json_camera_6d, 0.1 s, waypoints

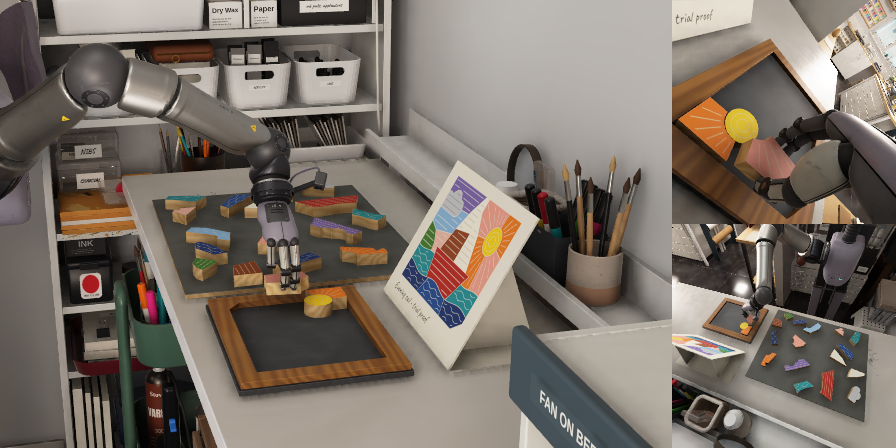R -76 81 1674, 0 95 32, 19 31 -93, 33, tips 13 16 105, 20 62 105, 5 61 106, -8 36 47. Base. Camera 675, 0 -95 -32
{"arm": {"position": [-0.076, 0.081, 1.674], "rotation": [0.982, -0.056, 0.181, 0.190, 0.313, -0.931], "gripper": 0.033, "thumb": [0.013, 0.016, 0.105], "index": [0.020, 0.062, 0.105], "middle": [0.005, 0.061, 0.106], "ring": [-0.008, 0.036, 0.047]}, "base": [0.000, 0.000, 0.000]}

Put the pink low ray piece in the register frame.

{"arm": {"position": [-0.076, 0.084, 1.674], "rotation": [0.981, -0.058, 0.185, 0.194, 0.314, -0.929], "gripper": 0.018, "thumb": [0.014, 0.029, 0.102], "index": [0.020, 0.055, 0.104], "middle": [0.005, 0.054, 0.103], "ring": [-0.008, 0.035, 0.048]}, "base": [0.000, 0.000, 0.000]}
